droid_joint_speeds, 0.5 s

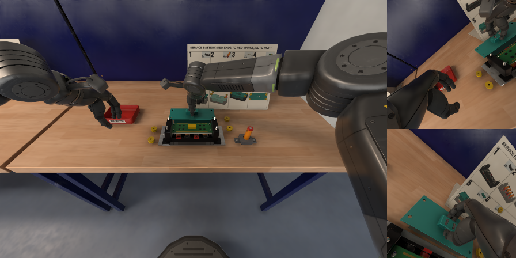R joints 123 7 -118 75 83 -58 74, 640 7 54, 0 0 -100, 100 0 0, 24, tips 16 26 124, 24 65 125, 7 65 125, -11 43 56, -22 42 51. L joints 145 64 -119 120 82 -69 57, 488 272 129, 0 0 -100, -100 0 0, 34, tips 15 -22 124, 24 -71 125, 6 -71 125, -10 -40 66, -21 -39 60. Torso joints 180. Base. Head 0 36. Camera 165 2 414, 70 0 -71, 0 -100 0

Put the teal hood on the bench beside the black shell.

[0.01, 0.00, 0.01, -0.01, 0.02, -0.01, -0.03, 0.63, -0.001, -0.019, 0.002, 0.001, 0.017, 0.001, 0.000, 0.016, 0.002, 0.000, -0.003, 0.002, 0.000, 0.000, 0.000, 0.00, 0.00, 0.00, 0.00, 0.00, 0.00, 0.00, 0.65, 0.000, 0.000, 0.000, 0.000, 0.000, 0.000, 0.000, 0.000, 0.000, 0.000, 0.000, 0.000, 0.000, 0.000, 0.000, 0.000, 0.000, 0.000, 0.000, 0.00, 0.00]
